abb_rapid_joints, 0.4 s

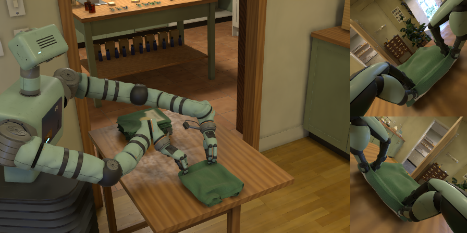R joints 74 1 -61 70 55 -138 161, 571 56 29, 30 -6 -95, 71 -65 27, 1, tips 14 29 105, 18 43 106, 2 43 104. L joints 73 39 -53 49 136 -66 -41, 662 123 31, -2 -30 -95, -43 86 -27, 1, tips 13 -32 104, 18 -45 105, 6 -47 104. Torso joints 188. Base. Camera 709 -1202 903, -11 88 -45, 99 10 -5
T_ROB_R: MoveAbsJ [74.2,1.4,-60.7,70.0,54.7,-138.0,161.1], vmax, fine, tool0;
T_ROB_R: g_MoveTo 1.2;
T_ROB_R: Set_thumb [14.1,29.3,105.1];
T_ROB_R: Set_index [17.7,42.8,105.7];
T_ROB_R: Set_middle [2.4,43.4,104.0];
T_ROB_L: MoveAbsJ [72.8,38.6,-53.1,48.8,136.3,-65.8,-40.6], vmax, fine, tool0;
T_ROB_L: g_MoveTo 1.5;
T_ROB_L: Set_thumb [12.8,-32.2,104.2];
T_ROB_L: Set_index [17.7,-45.4,105.5];
T_ROB_L: Set_middle [5.7,-47.1,104.4];
Set_torso [187.9];
Set_base [0.0,0.0,0.0];

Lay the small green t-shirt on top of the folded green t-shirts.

T_ROB_R: MoveAbsJ [73.8,2.6,-55.9,75.6,56.9,-144.1,159.9], vmax, fine, tool0;
T_ROB_R: g_MoveTo 0.0;
T_ROB_R: Set_thumb [18.2,68.5,82.1];
T_ROB_R: Set_index [14.8,15.8,89.8];
T_ROB_R: Set_middle [4.2,33.9,98.6];
T_ROB_L: MoveAbsJ [74.6,43.2,-54.6,57.2,133.3,-63.2,-31.7], vmax, fine, tool0;
T_ROB_L: g_MoveTo 0.0;
T_ROB_L: Set_thumb [18.3,-67.2,82.8];
T_ROB_L: Set_index [15.7,-20.4,91.3];
T_ROB_L: Set_middle [4.5,-36.2,98.9];
